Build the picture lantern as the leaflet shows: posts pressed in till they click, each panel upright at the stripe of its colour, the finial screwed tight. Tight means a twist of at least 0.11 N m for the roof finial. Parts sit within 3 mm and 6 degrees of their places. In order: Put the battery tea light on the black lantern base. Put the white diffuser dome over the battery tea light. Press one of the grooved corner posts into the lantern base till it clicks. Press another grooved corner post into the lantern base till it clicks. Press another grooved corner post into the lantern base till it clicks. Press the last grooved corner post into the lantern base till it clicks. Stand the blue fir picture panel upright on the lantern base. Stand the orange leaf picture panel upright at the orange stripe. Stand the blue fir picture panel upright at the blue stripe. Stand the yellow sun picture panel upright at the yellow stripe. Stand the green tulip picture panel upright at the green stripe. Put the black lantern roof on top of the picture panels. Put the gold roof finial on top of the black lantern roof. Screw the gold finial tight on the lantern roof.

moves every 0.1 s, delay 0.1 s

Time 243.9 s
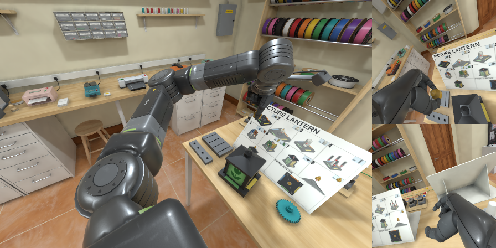C538 R638600258483557581598501520028t515517624i515577626m507543574r490540566l479539560e593593142 L565570353500600499454499411011t515472624i515436625m507455563r490457556l478458551e484546359 E557538

hold
hold
hold
hold
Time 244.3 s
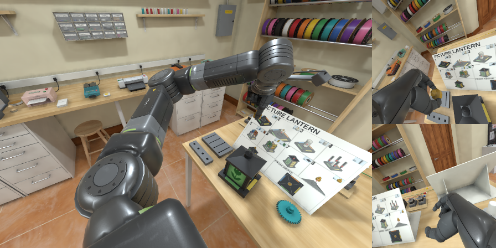C538 R638600258483556581598501520028t515517624i515577626m507543574r490540566l479539560e593593143 L565569353500600500454499411011t515472624i515436625m507455563r490457556l478458551e484547360 E557538

hold
R492500507500499500500t500505500i500494500 L498505498500496500500
R485502515500497500500 L499512495500491500500
R475504527500495500500i500494500 L499522491500485500500e508499499
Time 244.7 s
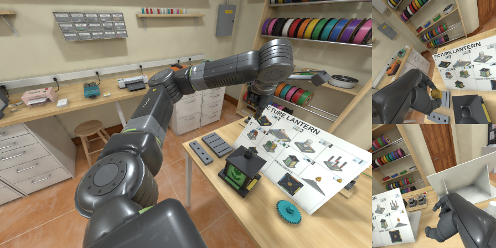C538 R636600260483556581598501521024t515519624i515574626m507543574r490540566l479539560e594594145 L565571353500600499457499410011t515472624i515436625m507455563r490457556l478458551e485547359 E557538

R468506535500493500500t500504500i500494500 L499528489501480500500e513492497
R463506541500492500500t500504500i500494500 L498532488501478500500e515489496
R461506543500492499500t500504500i500494500 L498534487501476500500e518492496
R460506543500492499500t500504500i500494500 L498535487500476500500e522493494
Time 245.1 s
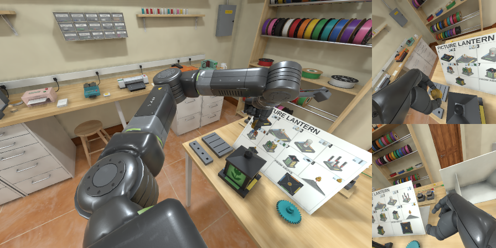C538 R624603274475556579596501530016t515524624i515566626m507543574r490540566l479539560e595602157 L565582349500600500482500402011t516472624i515436625m507455563r490457556l478458551e490544358 E557538

R460507543501492500500t500504500i500494500 L498535487500476500500e523491493
R461507542501492500500t500505500i501493500 L498532488500477500500e523491492
R461507542500492500500t500505500i501493500 L498531488500478499500e524492491
R461507541500492500500t500505500i501493500 L498524490500482500500e519496493
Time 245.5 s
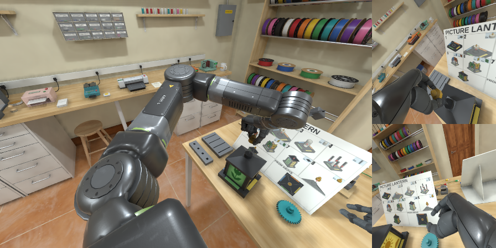C538 R609606291467556576592500540007t515529624i516559626m507543574r490540566l479539560e594609173 L564596344500600500514500401011t516472624i515436625m507455563r490457556l478458551e499541355 E557538

R461506542500492500500t500505500i501493499 L498517493501487500500e515497494
R461507542500492500500t500505500 L498508496500493500500
R461506543500492500500t500505500 L499502497
R461506542500492500500t500505500i500499500
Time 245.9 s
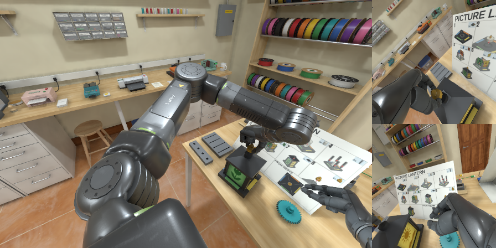C538 R594609308458556572587501550000t515535625i517551625m507543574r490540566l479539560e592612189 L564602342500600501529501404011t516472624i515436625m507455563r490457556l478458551e503540353 E557538

R461506542501492500500t500505500e490502541
R462506541501492499500t500506500
R466506538501493499500t500505499i500495499 L500499499
R472504530500494500500t501516494i502484494m500500498r500500498l500501498
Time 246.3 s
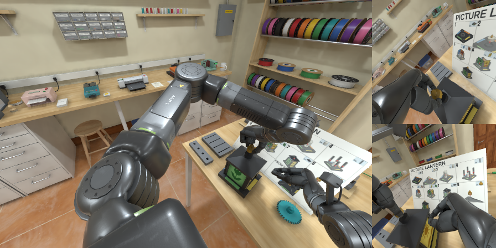C538 R579612325451556567581500559000t515540625i517552626m507543574r490540566l479539560e588613205 L564602342500600500529500404011t516472624i515436625m507455563r490457556l478458551e503540353 E557538

R480503520500496500500t503525489i505475488m500500497r500500497l500500497
R489500509t501515495i502487495m500500497r500500497
R496500502t502515495m500500497r500500497l500500498
Rt503519493i503484493m500500497r500500497l500501498
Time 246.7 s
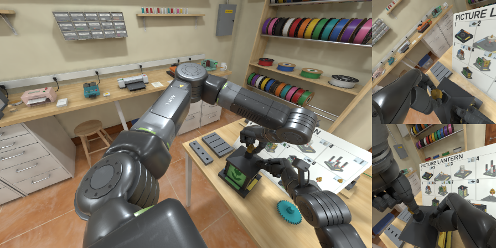C538 R572613332448556564577500563000t514540625i517550625m507543571r490540563l479539557e585613211 L564603342500600500529500404011t516472624i515436625m507455563r490457556l478458551e503541352 E557538

Rt502510497i502492497r500501498
Rt502512496i502490496
Rt505532484i506470483m500500499r500501499l500500499
Rt505536481i506466480m500500497r500501498l500501498
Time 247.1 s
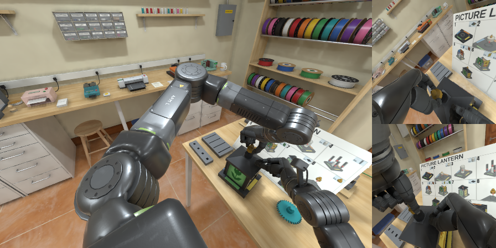C538 R572613332448556564578500563000t514542624i517550625m507543569r490541561l479540555e585613211 L564602342500600500529500404011t516472624i515436625m507455563r490457556l478458551e503541353 E557538

Rr500500497
R500498498t507532483i506469482m500500497r500501497l501501498 L500498498
Rt505508497i501493497m500501499l500500499
Rt506503499i500498499m500500502r500500502l500499501
